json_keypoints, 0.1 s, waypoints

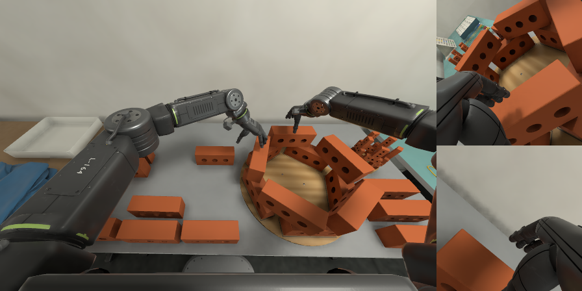R 640 -332 227, 1 1 -100, 100 -1 1, 81, tips 13 -10 103, 18 89 104, 3 89 105, -11 90 102, -23 86 86. L 523 -130 223, -1 0 -100, 19 98 0, 81, tips 12 10 103, 18 -86 105, 3 -89 105, -10 -90 102, -23 -87 86. Base. Head 0 49. Camera 133 -2 659, 66 0 -75, 0 -100 0
{"right": {"points": [639.2, -333.4, 346.9, 589.7, -331.2, 226.6, 690.3, -332.6, 227.2], "thumb": [13.1, -10.4, 103.3], "index": [17.8, 88.5, 104.5], "middle": [3.0, 89.1, 105.2], "ring": [-10.6, 90.0, 102.4], "little": [-22.8, 86.3, 86.3]}, "left": {"points": [524.2, -130.9, 343.4, 533.0, -81.1, 223.5, 513.6, -179.8, 223.3], "thumb": [12.3, 10.3, 102.9], "index": [17.6, -86.4, 105.1], "middle": [3.3, -89.3, 105.4], "ring": [-10.5, -90.0, 102.2], "little": [-23.2, -86.9, 86.3]}, "base": [0.0, 0.0, 0.000], "head": [0.000, 0.851]}

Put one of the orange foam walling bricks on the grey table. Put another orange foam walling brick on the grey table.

{"right": {"points": [643.0, -360.7, 346.4, 592.4, -359.1, 226.6, 692.9, -361.2, 226.3], "thumb": [13.1, -10.4, 103.4], "index": [17.8, 89.0, 104.6], "middle": [3.1, 89.3, 105.2], "ring": [-10.6, 90.2, 102.3], "little": [-22.9, 85.8, 86.4]}, "left": {"points": [516.2, -179.8, 348.9, 532.1, -132.6, 228.8, 500.0, -227.9, 229.1], "thumb": [12.4, 10.4, 102.9], "index": [17.7, -88.1, 104.8], "middle": [3.3, -89.4, 105.4], "little": [-23.5, -88.0, 85.4]}, "base": [0.5, -0.2, 0.000], "head": [0.007, 0.850]}
